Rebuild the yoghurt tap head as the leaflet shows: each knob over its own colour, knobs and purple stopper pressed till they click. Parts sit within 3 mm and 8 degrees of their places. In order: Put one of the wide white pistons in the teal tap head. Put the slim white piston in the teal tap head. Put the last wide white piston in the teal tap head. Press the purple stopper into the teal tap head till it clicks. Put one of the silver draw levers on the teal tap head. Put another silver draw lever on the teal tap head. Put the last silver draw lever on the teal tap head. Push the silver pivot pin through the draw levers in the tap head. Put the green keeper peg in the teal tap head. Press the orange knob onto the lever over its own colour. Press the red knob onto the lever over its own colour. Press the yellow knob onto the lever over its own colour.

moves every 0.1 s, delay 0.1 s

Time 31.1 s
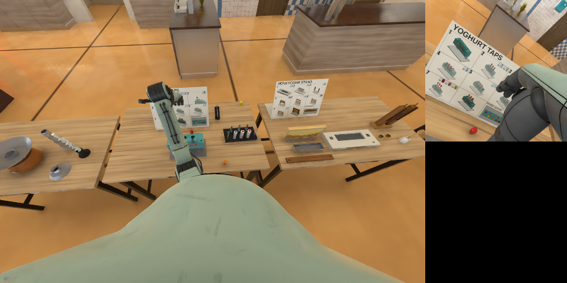C557 R441646394500600500505500600115t519487648i527625649m505626650r484626645e472641301 E503558

hold
Rm500498500
Ri497500500m500477498r500488501
Ri495500500m501448482r500451492
Ri493500499m502436455r502430465
Rm502453450r503440438
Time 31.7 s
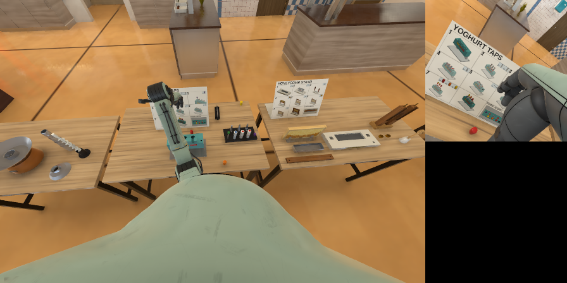C557 R441646394500600500505500600092t519487648i522623649m506573630r483576636e472641301 E503558

Rm502480464r504472445
hold
Rm500498492r500500491
Ri500501500m500500495
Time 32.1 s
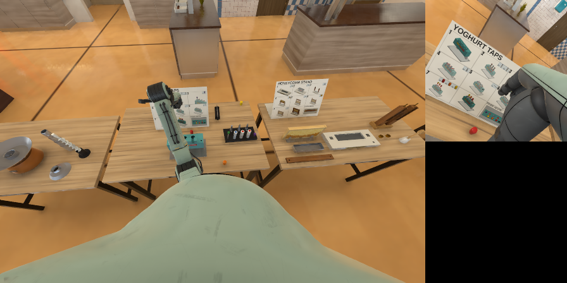C557 R441646394500600500505500600080t520487647i520621650m508552594r487548581e472641301 E503558

R498504495500498500500t500503501i500497500m500500496
R494511486500495500500t500507501i500494500
R489519476500490500500t500510501i500491500
R485524468500486500500t500511500i500490500
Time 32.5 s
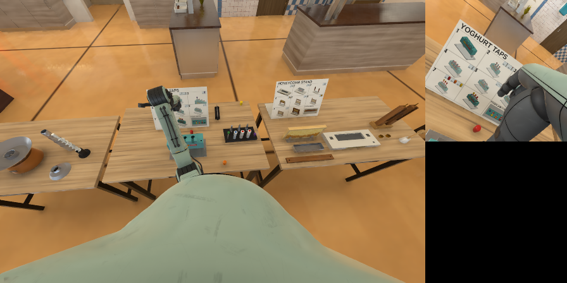C557 R438651388500600500497500600070t520494649i520614650m508552590r487548580e473645296 E503558

R482527463500483500500t500510500i500490500
R480528461500482500500t500510500i500489500
R479528460500483501500t500511500i500489500
R478528460499483501500t500511500i500489500
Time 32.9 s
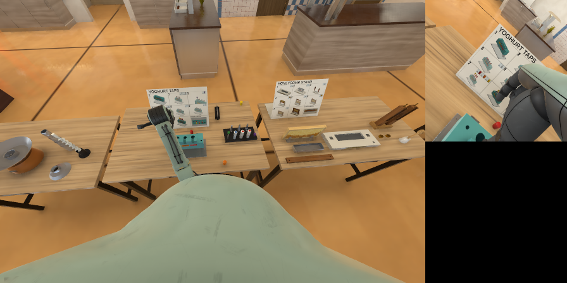C557 R429663371500600501471499596050t520507649i520600650m508552590r487548580e477654281 E503558

R479527460499482500500t500511500i500489500
R480527461500483500500t500510500i500494500
R482525465500485501500t500510500i500495500
R485521471499486501500t500502500i500496500r500500499
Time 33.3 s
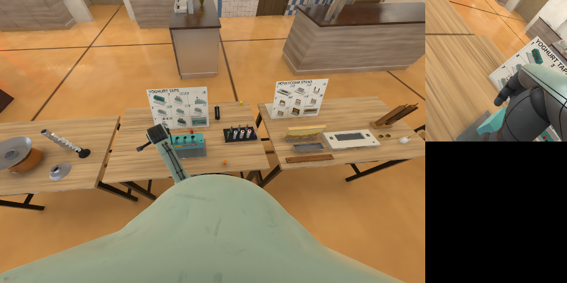C557 R420675354500600501447499585033t520520649i520591650m508552590r487548580e482659267 E503558

R488517478499489501500t501513498i502483497m500500497r500500497
R492512485499493501500t499500500i500498500m500501500r500501500
R496507491499496500500t500502500i499502500m500500501r500500501
hold
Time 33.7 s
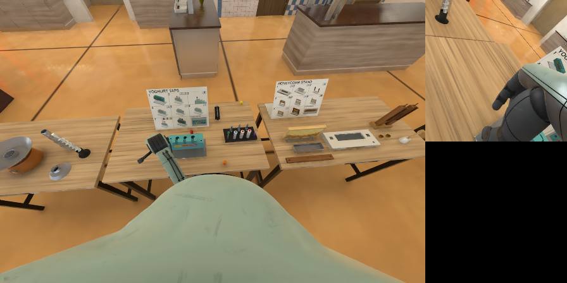C557 R416681347500600500437500578025t520525648i521585650m508553589r487549579e484660263 E503558

R500501499
hold
hold
B498500497
B493500489
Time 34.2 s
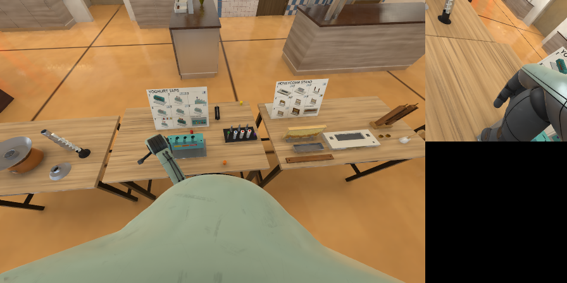C557 R416681346500600500437500578026t520524649i520587650m508552590r487548580e484660262 E503558

B485500478
R501499499 B478501468
B472501458
R501499499 B467501452
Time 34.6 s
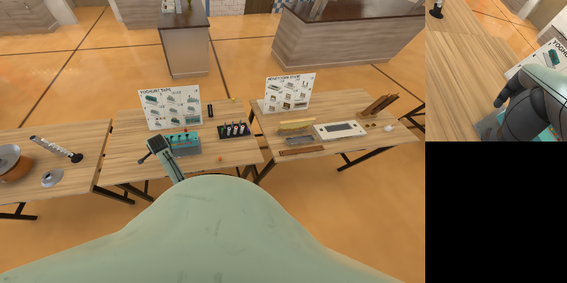C557 R417681347500600500437500578026t520524649i520587650m508552590r487548580e484660263 E503558

B462502446
R500500500 B459502440
B458502439
B458502439
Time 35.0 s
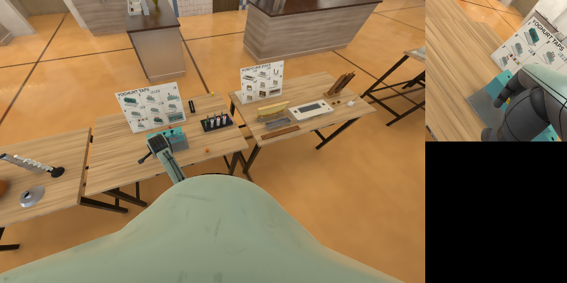C557 R417681347500600500437500578026t520524649i520587650m508552590r487548580e484660263 E503558

B459502441
B462502444
B466502450
B470502457
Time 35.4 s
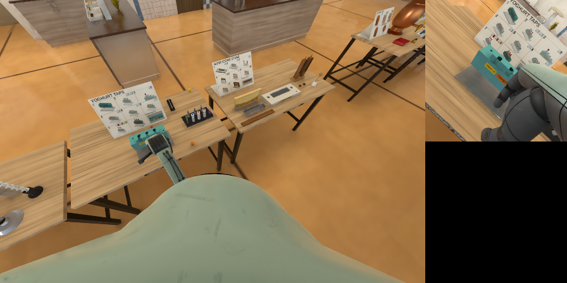C557 R417681347500600500437500578026t520524649i520587650m508552590r487548580e484660263 E503558

B476501466
B483501477
R499501501 B491501487
R498501501 B498501495
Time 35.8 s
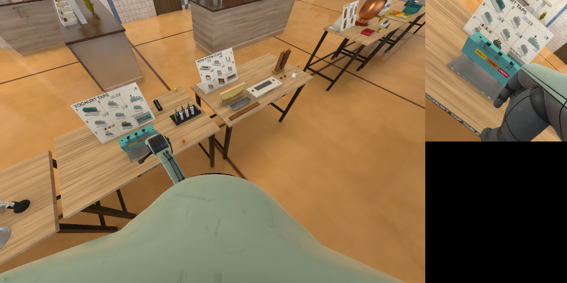C557 R417681347500600500437500578026t520524649i520587650m508552590r487548580e484660263 E503558

B506501498
R500500501 B515500497
B524500494
B531500491
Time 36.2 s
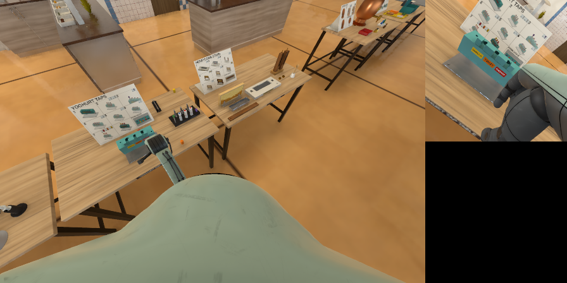C557 R416681347500600500437500578026t520524649i520587650m508552590r487548580e484660264 E503558

B538500489
B544500487
B550500486
B554499486
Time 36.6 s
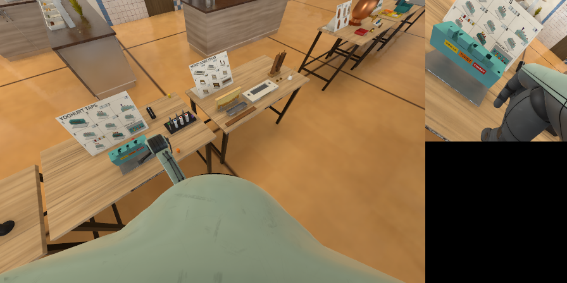C557 R416681347500600500437500578026t520524649i520587650m508552590r487548580e485660263 E503558

B557499485
B560499486
B561499486
B561499486
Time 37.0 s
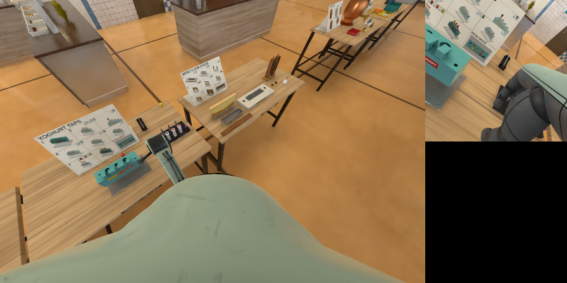C557 R416681347500600500437500578026t520524649i520587650m508552590r487548580e484660263 E503558

B559499487
B556499488
B552500488
B547500489
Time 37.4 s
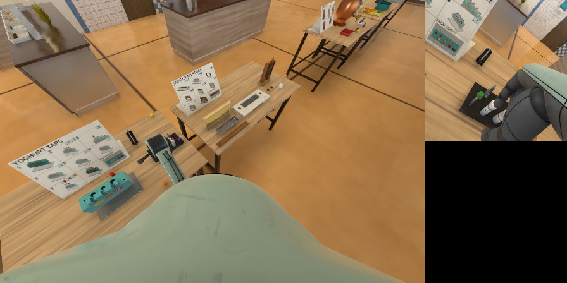C557 R416681346500600500437500578026t520524649i520587650m508552590r487548580e484660262 E503558

B542500489
B535500491
B527500493
B519500495
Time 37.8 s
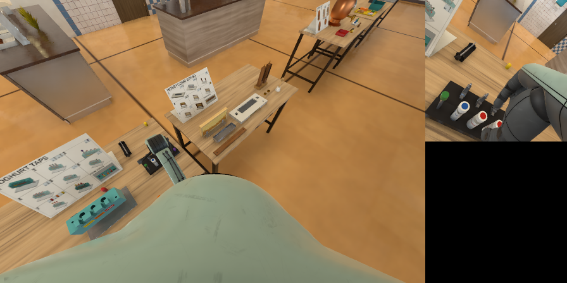C557 R416681346500600500437500578026t520524649i520587650m508552590r487548580e484660262 E503558

B511500498
hold
hold
B500500500
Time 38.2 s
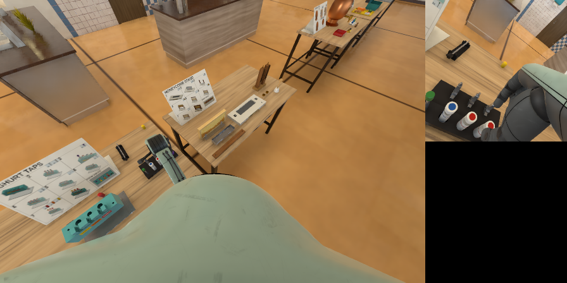C557 R416681347500600500437500578026t520524649i520587650m508552590r487548580e484660263 E503558

E513499
E540498
E574496
E604495
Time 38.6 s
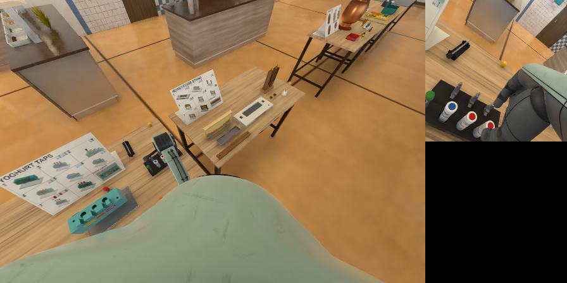C557 R434681357500600500449500586026t520524649i520587650m508552590r487548580e489660264 E511557

E623494
E628494
E616494
E590495
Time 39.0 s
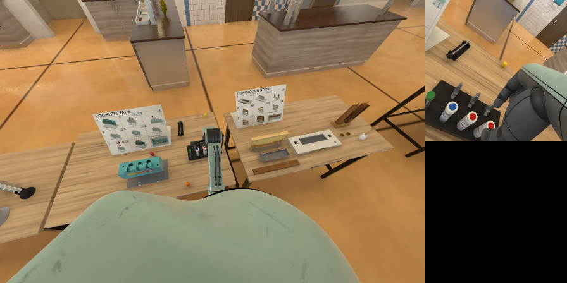C555 R507681371500600500500500600026t520524649i520587650m508552590r487548580e506661263 E542556

E555497
hold
hold
hold
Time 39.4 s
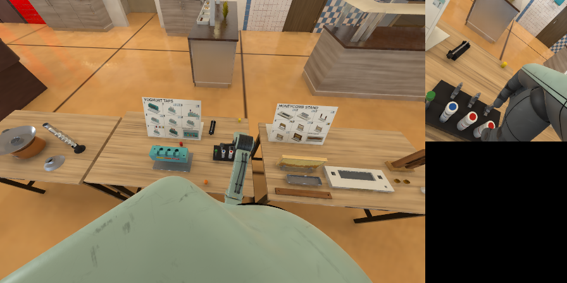C555 R533682366500600500519500598026t520524649i520587650m508552590r487548580e512661260 E553555

hold
hold
hold
R497508503500499500500
R494516506
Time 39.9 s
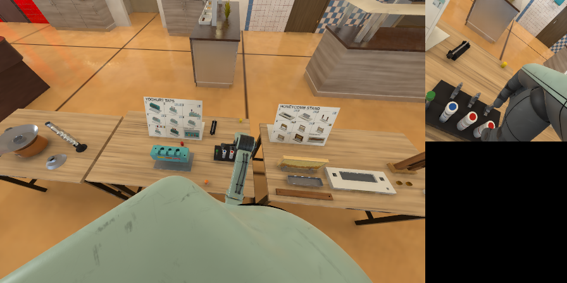C555 R533683367500600500519500598026t520525649i520587650m508552590r487548580e512661260 E553555

R492521508500498500500
R492522508500497500500
R494519505501497500500
R497514502
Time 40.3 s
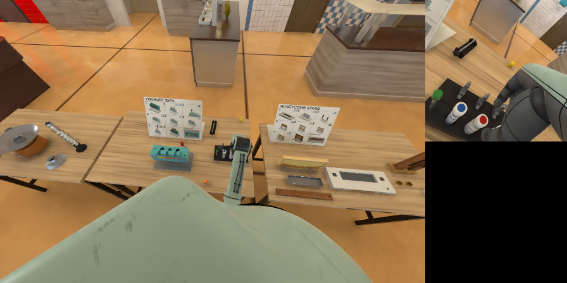C555 R529692370500600500515500599026t520525649i520587650m508552590r487548580e512661259 E553555

R499507500
hold
R500500500
hold
R500501500t500501500i500499500
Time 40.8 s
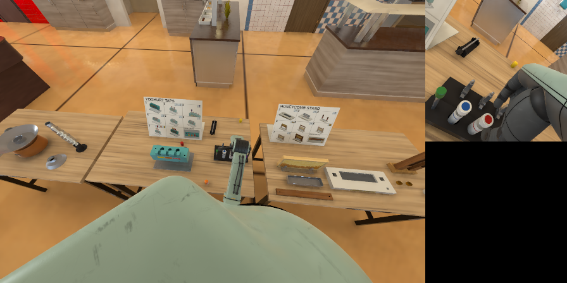C555 R529694370500600501515500599026t520525649i520587650m508552590r487548580e511661259 E553555

R500506500t500505500i500496500
R499511499
R499511499t500504500i500496500
R500508500t500504500i500496500
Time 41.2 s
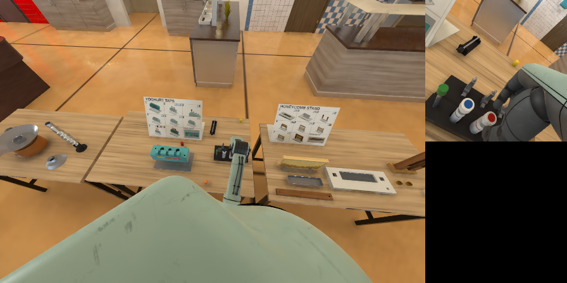C555 R529698370500600501515500599020t520529649i520583650m508552590r487548580e511661257 E553555

R500504500i500496500
Rt499504500i500496500
R500500499t499504500i500496500
Rt500504500i501496500
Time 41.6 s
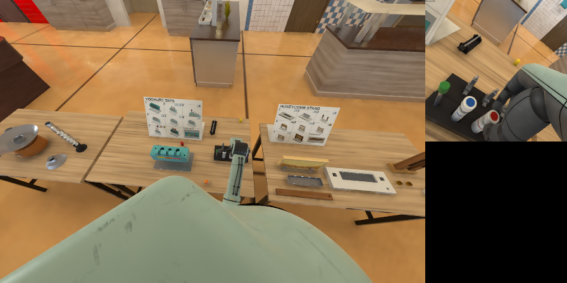C555 R529699370500600501515499599013t519533649i520579650m508552590r487548580e511662257 E553555

Rt500504500i500496500
Rt500504500i500496500
Rt500500499i499500500
R500498500t501505498i501495498m500500499r500500499
R500489500t501511497i502489497m500499496r500500496
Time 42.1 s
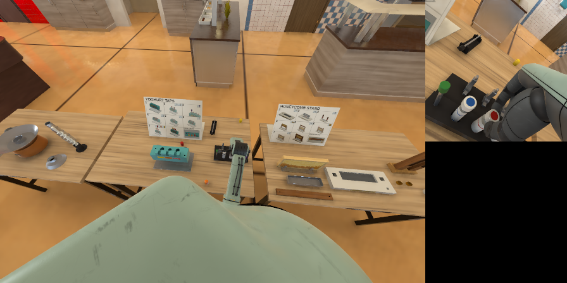C555 R529699370500600501515499599010t519536648i521577650m508552590r487548580e511662257 E553555

R500477500t501515496i502486495
R499465500i502487496m500500496r500500496
R496456500499498500500i502487496m500500496r500500497
R489452499499495500500m500500496r500500497
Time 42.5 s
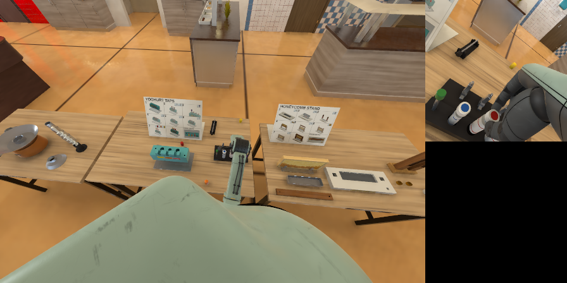C555 R528687370500600501514499599007t519537648i521575649m508552585r487548575e512661261 E553555

R481454497499491500500m500500496r500500497
R471460497499487500500t503514496m500500496r500501497
R462466498499485500500
R456473499499483500500m500500496r500501497
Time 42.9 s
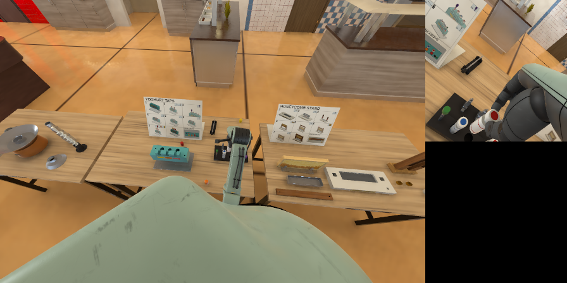C555 R518668368501600501499500600007t519537648i521575649m508552580r487549571e511659269 E553555

R452479500500482501500
R450484500500482501500
R450487501499482501500m500502499r500501498
R449490502499482501500
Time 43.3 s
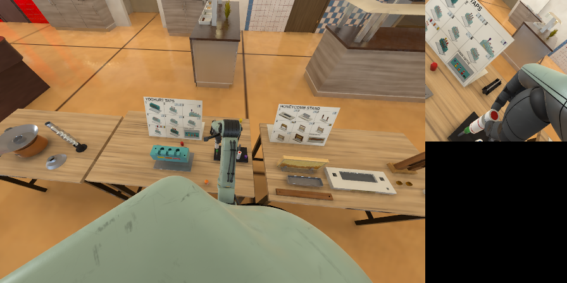C555 R497659368501600501473499596007t519537648i521575649m508552577r487550569e507657275 E553555

R448492503500483501500
R448493503500483501500m500500499r499501499
R448494502500483501500
R449496502500484501500
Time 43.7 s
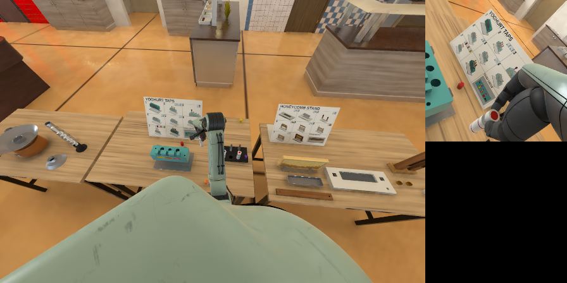C555 R475656369501600500449500586008t519537648i521575649m508554576r486551567e501654281 E553555

R448497502500484501500
R448498502500484501500
R448499502500484501500
R449500501500484501500
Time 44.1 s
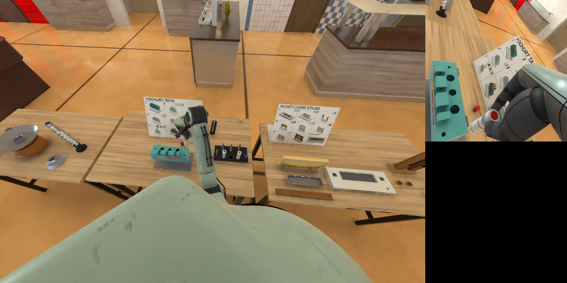C555 R452655370501600500429500571008t519537648i521575649m508554575r486551567e493650288 E553555

R449501500500484501500
R450503499500485501500
R452505498501486501500
R459508497501488501500
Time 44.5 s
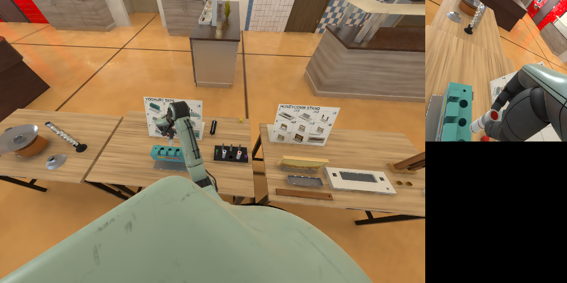C555 R429656370501600500415501552008t519537648i521575649m508554575r486551567e484645293 E553555

R468511496500490501500
R480512496500493501500
R491512498
R497508499
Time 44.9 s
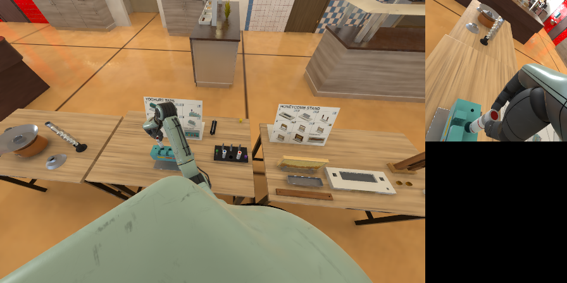C555 R417661369501600500409501540008t519537648i521575649m508554575r486551567e480644293 E553555

R500503499
hold
hold
R500504500500500501500
